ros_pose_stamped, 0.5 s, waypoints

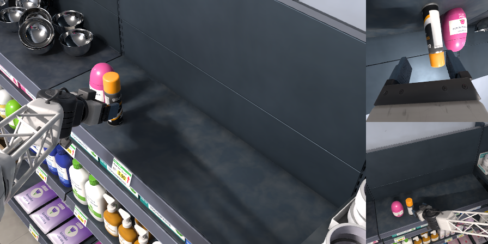R 550 440 135, 82 28 -49, -32 95 1, 76. Camera 43 -407 956, 51 54 -67, 74 -68 2
pose: {position: {x: 0.5504, y: 0.4403, z: 0.1347}, orientation: {x: -0.137, y: 0.854, z: 0.085, w: 0.495}}
gripper: {position: 0.0760}

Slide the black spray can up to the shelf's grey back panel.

pose: {position: {x: 0.5602, y: 0.4684, z: 0.1273}, orientation: {x: -0.147, y: 0.831, z: 0.095, w: 0.528}}
